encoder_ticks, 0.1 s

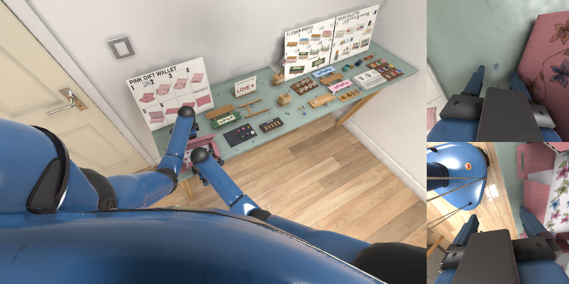R joints -52 13 81 0 -94 -69, 344 125 13, -2 -1 -100, 86 51 -2, 93. L joints 3 16 78 -1 -92 -62, 539 243 23, 3 2 -100, -86 -52 -3, 58. Torso joints 736. Base. Head 13 61. Camera 94 15 844, 47 11 -87, 22 -97 0
1456,2193,2967,2052,973,1264,93,2082,2226,2940,2039,997,1343,58,736,0,0,2048,2195,2742

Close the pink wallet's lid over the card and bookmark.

1456,2197,2961,2053,974,1260,94,2078,2214,2962,2044,978,1351,60,735,0,0,2048,2194,2741
